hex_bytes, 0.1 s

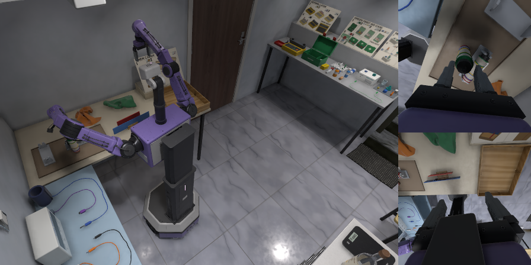R -349 847 1491, 0 100 0, 70 0 72, 94. L -806 1188 1025, 0 100 0, -84 0 54, 46. Base. Camera 1372, 4 73 68, 100 -6 0

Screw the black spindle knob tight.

8008008008008008000008058007FB80180255882B800800800
